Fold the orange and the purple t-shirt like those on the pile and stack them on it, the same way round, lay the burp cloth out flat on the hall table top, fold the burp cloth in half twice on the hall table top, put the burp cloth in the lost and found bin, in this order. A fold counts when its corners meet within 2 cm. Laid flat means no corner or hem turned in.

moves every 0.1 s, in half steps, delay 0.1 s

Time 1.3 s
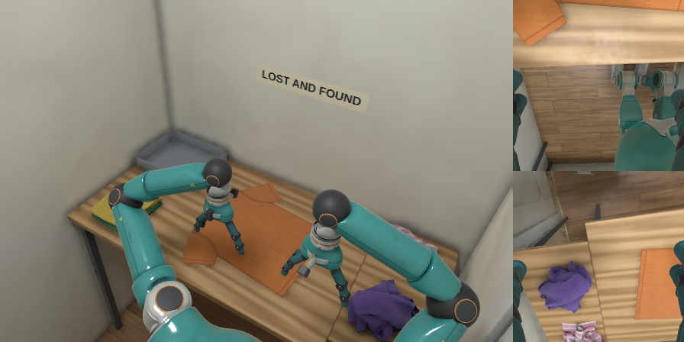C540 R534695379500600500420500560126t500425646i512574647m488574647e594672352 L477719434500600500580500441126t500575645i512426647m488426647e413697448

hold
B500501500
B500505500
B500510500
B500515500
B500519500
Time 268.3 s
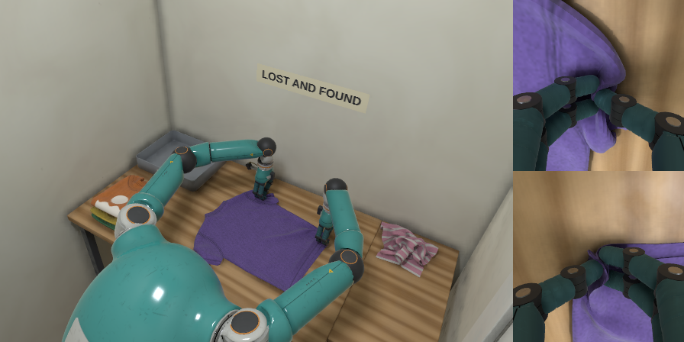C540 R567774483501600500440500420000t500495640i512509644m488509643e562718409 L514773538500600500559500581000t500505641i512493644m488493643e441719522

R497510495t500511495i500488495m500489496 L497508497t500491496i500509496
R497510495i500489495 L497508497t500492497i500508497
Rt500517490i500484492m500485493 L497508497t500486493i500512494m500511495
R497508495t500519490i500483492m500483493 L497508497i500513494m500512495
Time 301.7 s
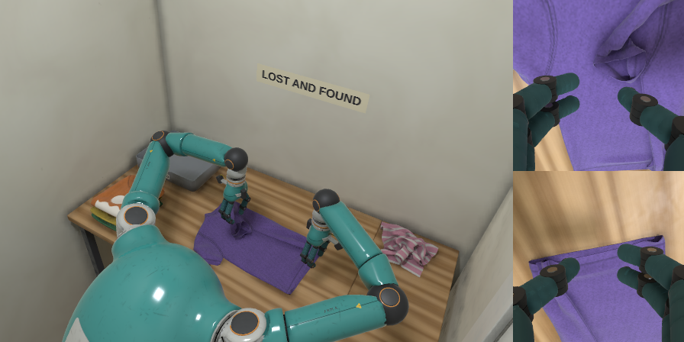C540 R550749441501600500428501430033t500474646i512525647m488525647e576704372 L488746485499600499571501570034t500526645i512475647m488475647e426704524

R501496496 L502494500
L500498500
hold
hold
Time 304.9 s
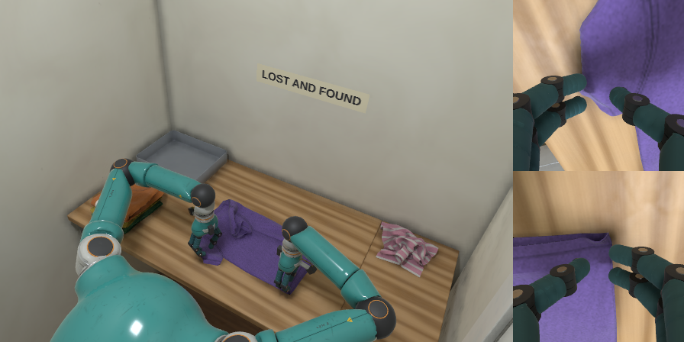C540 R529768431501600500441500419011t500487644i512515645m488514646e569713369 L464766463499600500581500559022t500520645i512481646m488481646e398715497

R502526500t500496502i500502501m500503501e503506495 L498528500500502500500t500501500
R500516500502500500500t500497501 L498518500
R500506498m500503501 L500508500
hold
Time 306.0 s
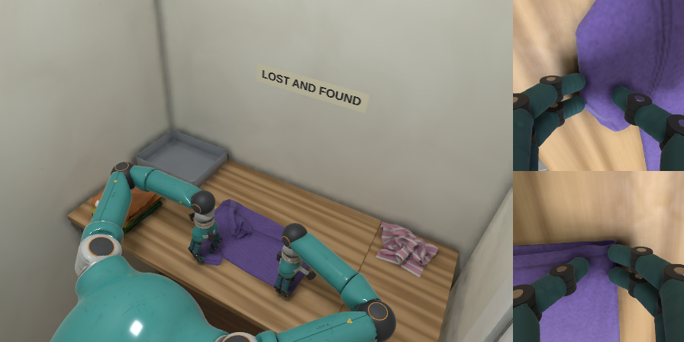C540 R529773431500600500441500419017t500483645i512516646m488516647e570715368 L464772463499600500581500559024t500521645i512480646m488480646e397718497

R500506500 L500506500
R500508500 L500506500
L500506500
L500506500
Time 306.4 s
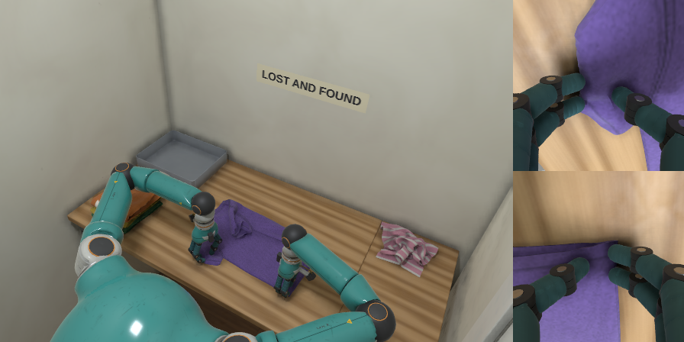C540 R529774431501600501441501420016t500483645i512516646m488517647e570715368 L464773463499600500581500559023t500521645i512480646m488480646e397718497

Rt500499500
L500504500
Lt500501501
Rt500499501i500500501 Lt500502501
hold
R501506502t500505499i500496499m500495499 L502504500t500494498i500505499m500505499
Rt500513495i500490496m500489496 L503506503t500485494i500511496m500511496
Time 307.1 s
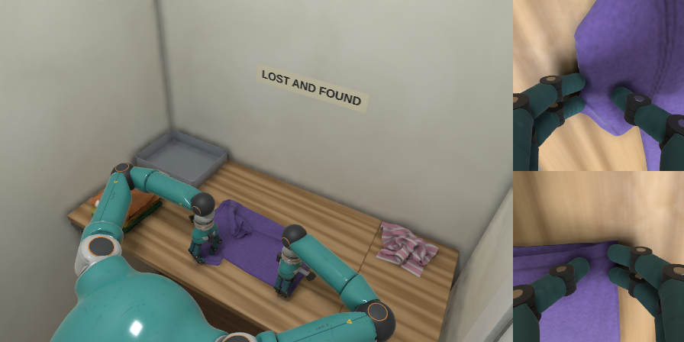C540 R529774432500600501441501420015t500484645i512516646m488516646e570715369 L464773463500600501581500559021t500519645i512481646m488481646e397719497

R501506502t500520491i500484494m500484494 L503506503t500476489i500519493m500519493
R502506500t500519490i500484493m500484493 L501504502t500476487i500520491m500520491
R502502500t500513494i500489496m500489496 L503502503t500483491i500516494m500516494
R503504503i500489496m500489496 L503502503
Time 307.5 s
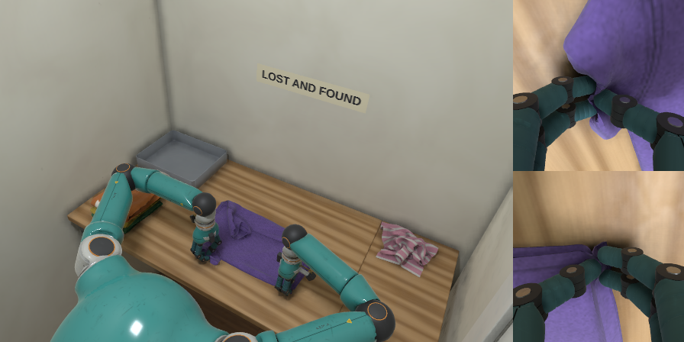C540 R530774432500600500441500419000t500494641i512507643m488507643e570716369 L465774463500600500581500558000t500505639i512492643m488493642e398719497

Rt500514493i500488495m500488495 L503504503t500484492i500515494
R503506503t500517491i500486494m500486494 L503506503t500483491i500516493m500514494
R503506503t500517490i500485493m500485493 L505506503m500515493
R503506503t500519489i500483493m500484493 L505506505t500482490i500518492
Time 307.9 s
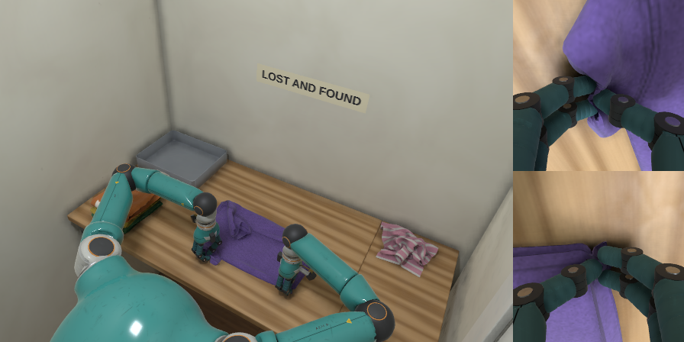C540 R530774432500600500441501419000t500495642i512507644m488506644e570716369 L465774464499600500581500559000t500504640i512491644m488493643e398719497

R503506505t500520488i500482492m500483492 L505506505m500516492
R505506505t500521487i500482491m500482491
Ri500481491 L503506503t500482489
R502506500 Lm500517492
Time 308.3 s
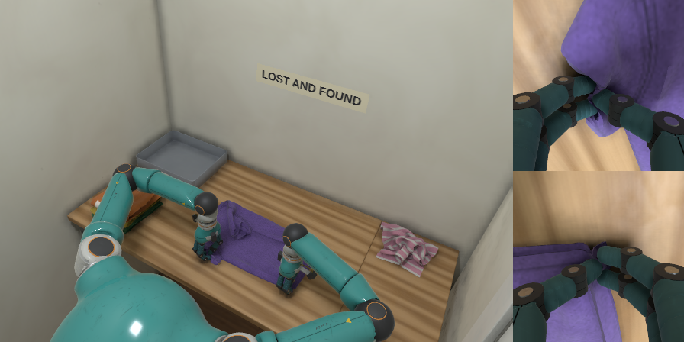C540 R530774433500600500441500419000t500495642i512507644m488505644e570716369 L466774464499600500581500559000t500504640i512491644m488493644e399719497

L501506502
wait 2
R501506502498500501500 L501502502498500500500
R503504503 L503500505
R503500505497500503500 L503496505498498501500i500519491
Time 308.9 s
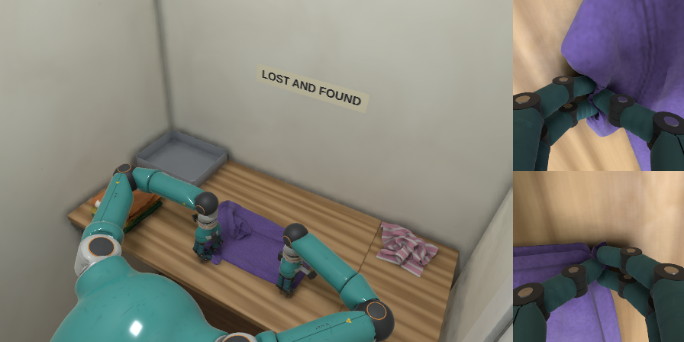C540 R530774433500600499441499419000t500495642i512507644m488505644e569716370 L466774464499600500581501559000t500504641i512491644m488494644e399719497

R505496505495502503500 L503488505496496501500
R505490505493500504500 L505482505495496503500t500481488
R503488505493500504500 L504478507495496503500i500519491m500517491
R505488505495500505500 L504480507
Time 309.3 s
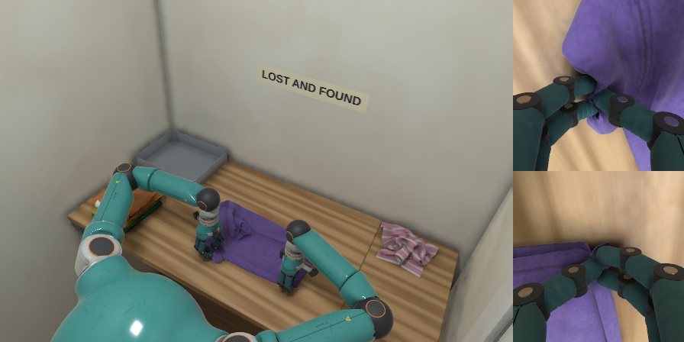C540 R531773434497600495441494420000t500495642i512507644m488505644e569716372 L467771465498600497580504560000t500504641i512492644m488494644e399718497

R505490503495500503500 L505482505498498501500
R503492503495500503500 L503486505497498503500
R501496502 L501492502497498503500
L501496502
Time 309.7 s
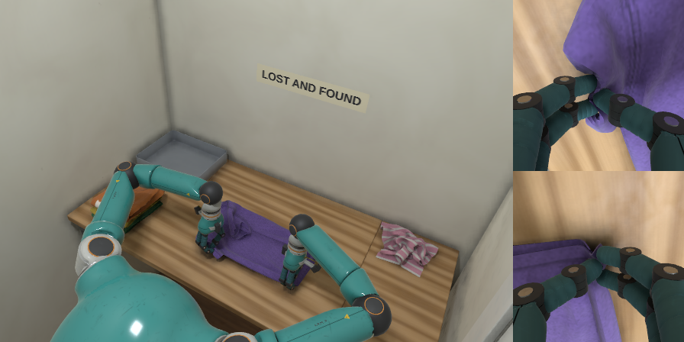C540 R532771435494599492441490420000t500495642i512507644m488505644e568715373 L468767466496600494578507562000t500504641i512492644m488494644e400717497

hold
hold
hold
R501500502498500501500 L502496500500498500500
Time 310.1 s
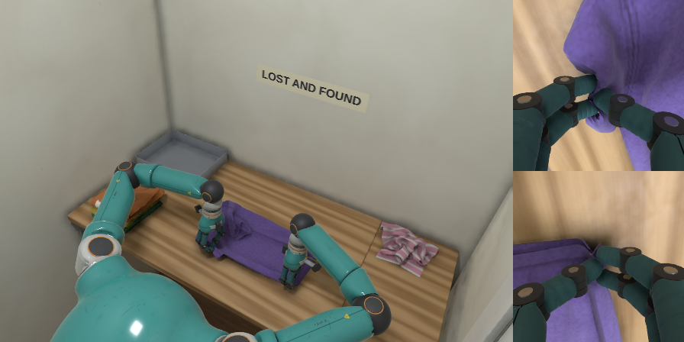C540 R532771435494599492441490420000t500495642i512507644m488505644e568715373 L468767467496600494578507562000t500504641i512492644m488494644e400717497

R501498502 L503490505500496500500
R503498503495500503500 L506484510498494501500
R505496505495500503500 L510480511497494503500
R506496508495500505500 L513476515497492505500
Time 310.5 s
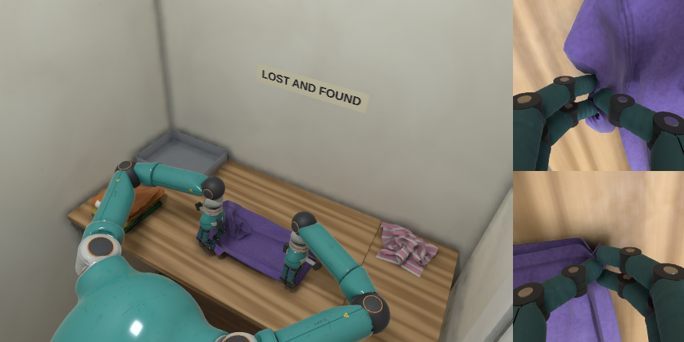C540 R533770435492599489441486420000t500495642i512507644m488505644e568716374 L469764468495600493576509565000t500504641i512492644m488494644e401715497

R506496510493500504500 L514476520495490505500
R506496510492500506500 L517478523495488505500
R506494510492500506500 L519482525497488505500
R508494508493500504500 L519484525497488505500
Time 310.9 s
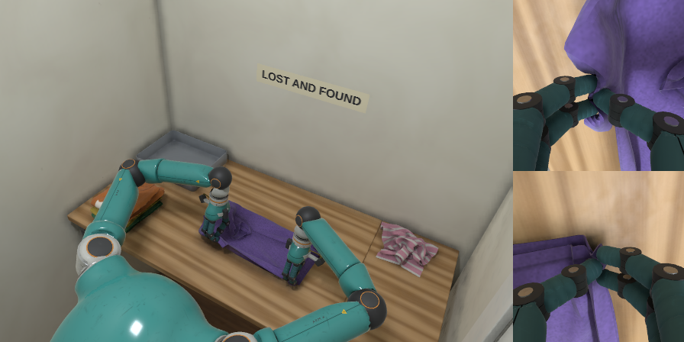C540 R534769437488598483442479421000t500495642i512507644m488505644e567716377 L473759473491599489569514571000t500504641i512492644m488494644e405714496

R506494508493500504500 L518484527497488503500
R506496510493500504500 L520488529497490503500
R506498508493500504500 L522490530497490505500e524482495
R506500508495500505500 L521492532497490505500e520474494
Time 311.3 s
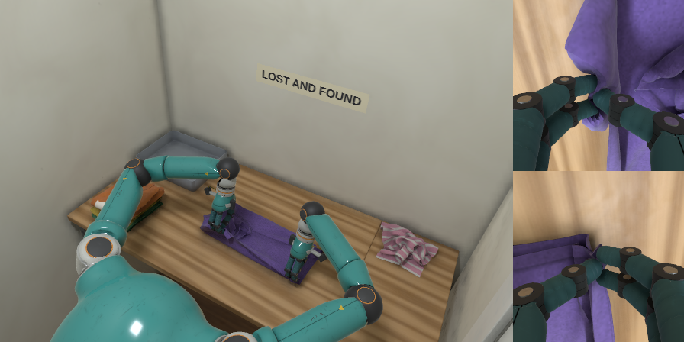C540 R535768439484596478443473423000t500495642i512507644m488505644e565716381 L477756479489598485563519576000t500504641i512492644m488494644e410712496

R506500508495500505500 L521494532499490504500e520480494
R506500510493500504500 L521498532499490504500e522492495
R506502510493500504500 L521502532499488504500e522492495
R506502510493500504500 L522506530499490504500e524486493
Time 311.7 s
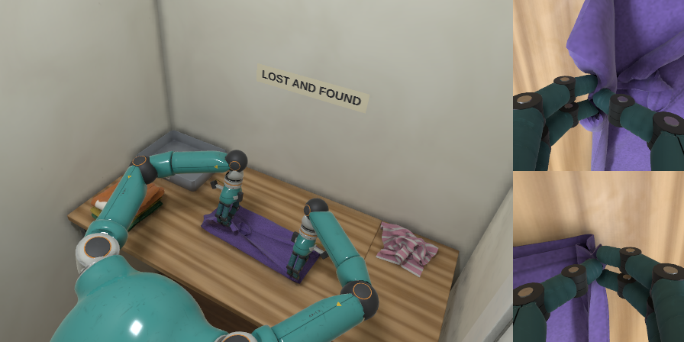C540 R536768441480594473444467424000t500495642i512507644m488505644e564717384 L482755486487598482555522580000t500504641i512492644m488494644e415709494

R508502508495500503500 L520506527499490504500e524490493
R506502510495500503500e490494514 L520508527499490504500
R506504508493500504500e490490514 L520514529499490504500
R506504510493500504500e489494518 L520516527499488504500
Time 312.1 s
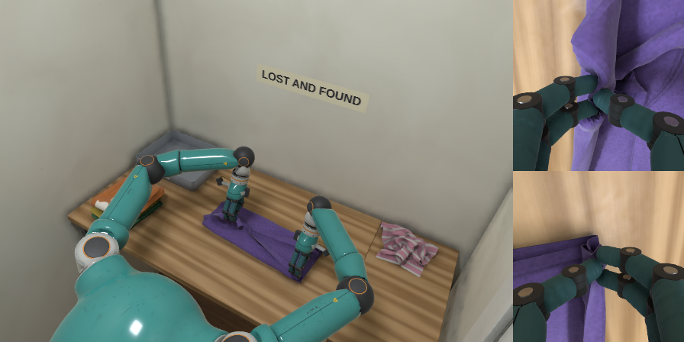C540 R538768443477592469445461426000t500495642i512507644m488505644e562716387 L487757492485597480548525584000t500504641i512492644m488494644e421707493

R504506507493500504500e490498516 L519522525499488504500
R506502508495500505500 L519518523499490504500
R506506508495500505500 L516522520499490504500
R504510507495500503500 L512524517499492504500
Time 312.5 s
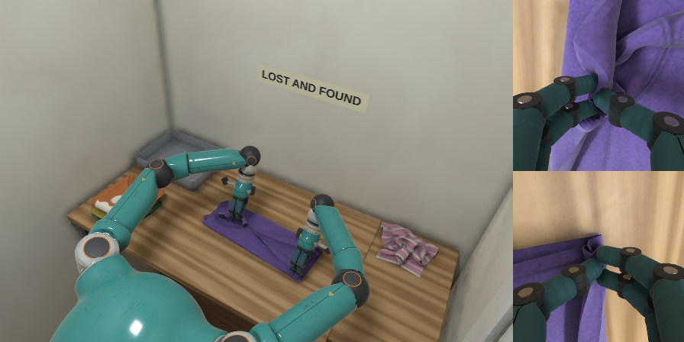C540 R539769444474590464447456428000t500495642i512507644m488505644e559717391 L490762497484596477540528587000t500504641i512492644m488494644e427710491

R505508505496500501500e492494508 L509520514501492504500
R503508503498500501500e494488509 L506516510501494502500
Re497490503 L504512507
L503508503500498500500
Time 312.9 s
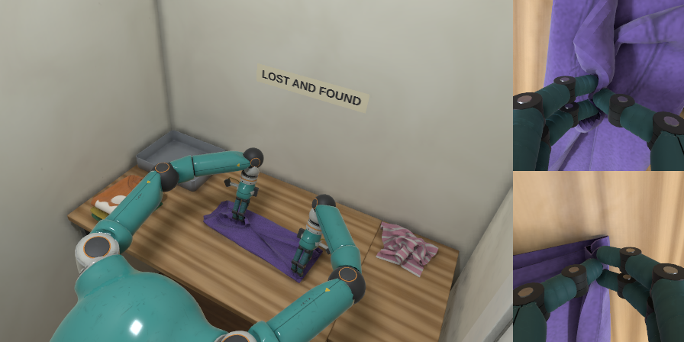C540 R540771445473589462447453429000t500495642i512507645m488505644e558715393 L492766500483596477536528589000t500504641i512492644m488494644e430712490

hold
R500502500 L500500500500500500500
hold
hold
R500500500498500500500
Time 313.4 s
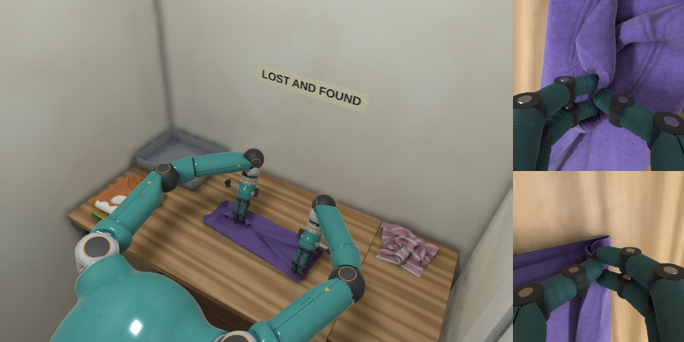C540 R540771445473589463447454429000t500495642i512507645m488505644e558715393 L492766500483596476536528589000t500504641i512492644m488494644e431712490

L500500500t500481489
R501500502502500500500t500516491i500486493m500487494 L498504500t500485492i500515493m500513494
R503502503504500499500t500513494i500488495m500490496 L497506497502500499500t500488494i500513494m500510495
R505502505510500494500t500510495i500491496m500493497 L499508498505500495500t500491496i500510496m500508497
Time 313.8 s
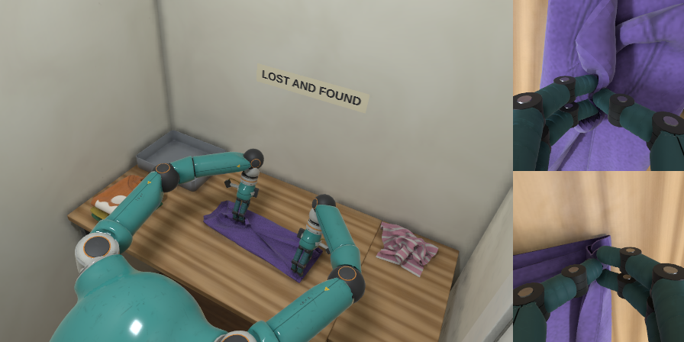C540 R540771446473589463447454428000t500494642i512507645m488505644e558715393 L492766500483596477536527589000t500504641i512492645m488494644e430712490

R506500510515500489500t500502499i500497499m500499499 L500508498508500494500t500499500i500504499m500501499
R509500513518500486500t500490502i500507501m500509501 L501506502513502491500t500512504i500492502m500490502
R513502515523500483500t500492503i500505502m500507502 L504502507515502489500t500510504i500496502m500493502
R514502520523500483500t500486503i500512502m500513502 L507500512513504489500t500517503i500488501m500487502
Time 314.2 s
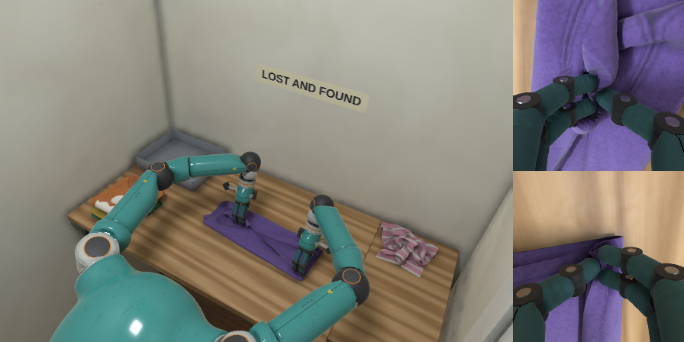C540 R542772449483596476443470423006t500488644i512511646m488511645e561713389 L492768501490598486538517591007t500512645i512488646m488488646e425712492

R513500522520500484500t500495502i500505501m500505502 L511498513511506490500t500505501i500497500m500497501
R515500524520500486500t500493500i500507500m500507500 L511500515510506492500t500507500i500493500m500493500
R517500523520500486500t500499500i500502500m500502500 L510498517510506492500t500501500i500498500m500498500
R515494516517504488500t500495500i500505500m500505500 L511494515510508492500t500504500i500495500m500495500
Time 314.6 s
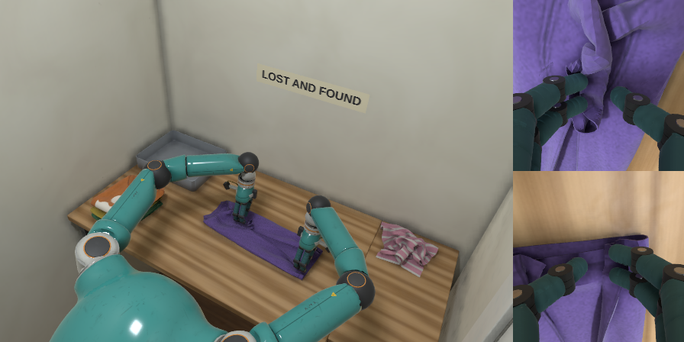C540 R546772454494599490441489420021t500480645i512518647m488518646e562712386 L495767504496600494543507590023t500521646i512481647m488481647e424711492

R508484510513508491500t500498500i500502500m500502500e505482487 L510486511508512494500t500501500i500498500m500498500
R505476505508508494500t500497500i500503500m500504500 L507480506505512495500t500503500i500497500m500497500
R503472503505506497500m500502500 L505476503502510499500t500501500
R501470502502506499500t500498500i500502500m500502500 L503472503502510499500t500502500i500498500m500498500
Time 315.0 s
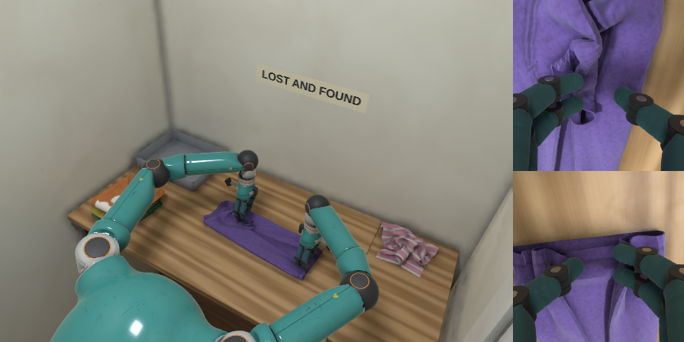C540 R548767456499600498436498423027t500477646i512521647m488522647e563708384 L497763506499600498551502586028t500523646i512478647m488478647e423709492

R502472500502506499500 L503472503502510499500
R502470499502508499500t500498500i500502500m500501500 L502470500500510498500t500502500i500499500m500498500
R503468497502510499500m500501500 L505470497500510498500i500499500m500499500
R502470492500512498500m500501500 L505472497500510500500
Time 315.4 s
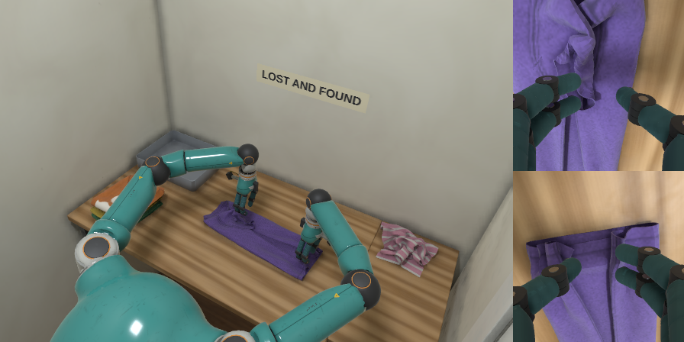C540 R548762456500600499432499426030t500476646i512523647m488523647e563706383 L497758506500600499557500582031t500525646i512477647m488476647e424707492

R503474488500514500500m500501500 L505472495500512500500i500499500m500499500
R503474488500514500500m500501500 L506472493500514500500
R503472486500514500500t500499500i500501500m500501500 L504472491500512500500
R504474484500514500500 L503474488500512500500
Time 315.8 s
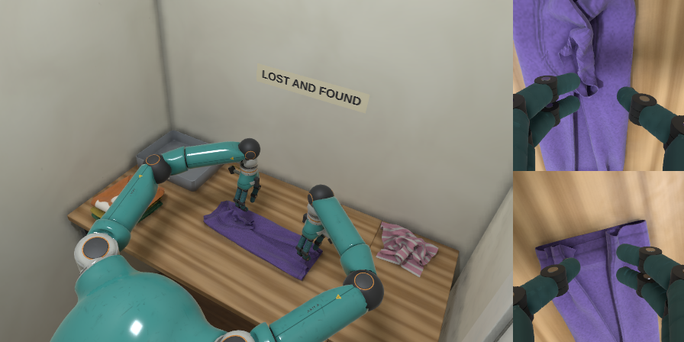C540 R549755453500600500424500435032t500475646i512524647m488524647e564703380 L499751504500600499565500576033t500525646i512476647m488475647e425704491

R506478483500514500500e504484484 L503474486500512500500t500501500
R504480483500514500500e502480482 L505476487500510500500
R502482482500512500500m500501500e504488484 L505478489500508500500
R501488486498508500500e502494490 L502484492500508500500
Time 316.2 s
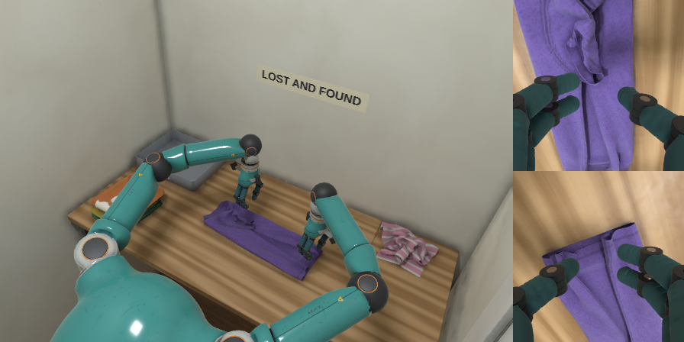C540 R549750449500600500418500443033t500474646i512525647m488525647e564700376 L499746501500600499570500571034t500526646i512476647m488475647e426702490

R504490491 L501486494500506500500
R503496495500502500500 L499496496
hold
L500500500
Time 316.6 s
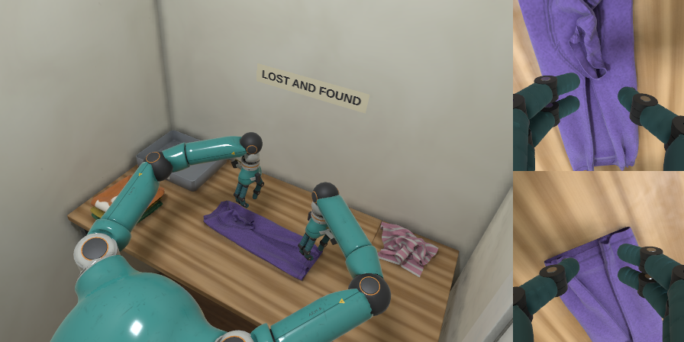C540 R550749448501600500417500445034t500474646i512525647m488525647e565699375 L499744501500600499572500569034t500526646i512476647m488475647e426701489

hold
Lt500499500
L496504499502498500500
L488508497500496500500t500498500i500501500m500501500
L480514497500492500500
L478520497500488500500t500498500i500502500m500502500
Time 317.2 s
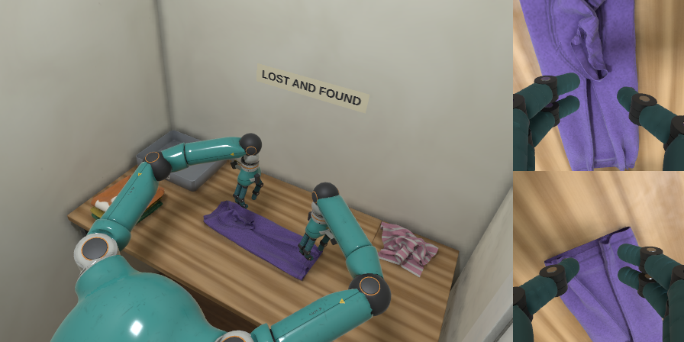C540 R550749448501600500417500445034t500474646i512525647m488525647e565699375 L498745500500600500571500571032t500525646i512476647m488476647e424701491

L475528494500484500500t500497499i500503499m500503499
L471536493500480500500t500499500i500501500m500501500
L470542495500478500500t500497499i500502499m500502499
L476544498498478500500t500490497i500508498m500508498
